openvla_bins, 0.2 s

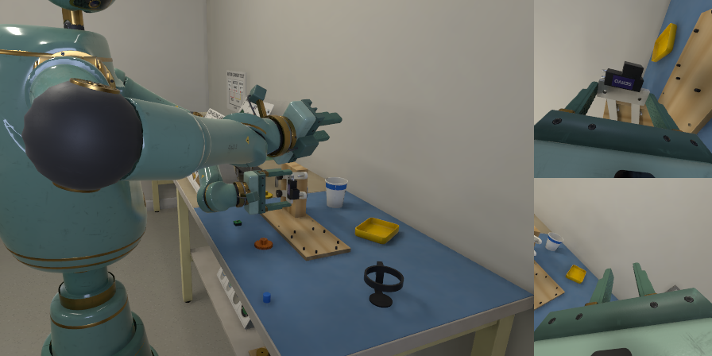R 117 -97 721, 74 -19 65, 40 -64 -65, 36. L 56 29 1066, 92 -10 37, -1 95 30, 83. Base. Camera 486, 2 -95 -30

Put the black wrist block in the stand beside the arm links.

128 128 128 128 128 128 83 134 127 130 128 128 128 175 128 128 128
